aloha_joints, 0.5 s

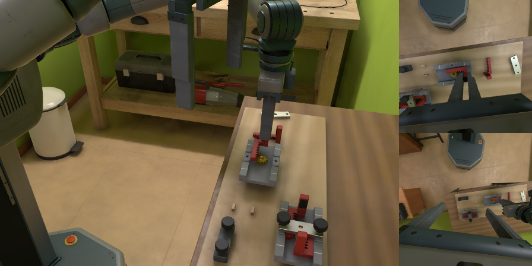R joints 112 -3 -71 62 102 -115 71, 596 89 351, 0 0 -100, 0 100 0, 128. L joints 109 53 -106 102 101 -87 64, 599 338 101, 0 0 -100, -29 96 0, 13. Torso joints 630. Base. Camera 836 -337 608, -42 69 -59, 85 52 -1
[1.897, 0.917, -1.855, 1.776, 1.756, -1.511, 1.121, 0.10, 1.949, -0.048, -1.237, 1.081, 1.779, -2.012, 1.239, 1.00, 0.630, 0.000, 0.000, 0.000]

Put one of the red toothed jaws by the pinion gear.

[1.906, 0.919, -1.880, 1.784, 1.757, -1.492, 1.122, 0.00, 1.950, -0.048, -1.236, 1.079, 1.780, -2.013, 1.238, 1.00, 0.629, 0.000, 0.000, 0.000]
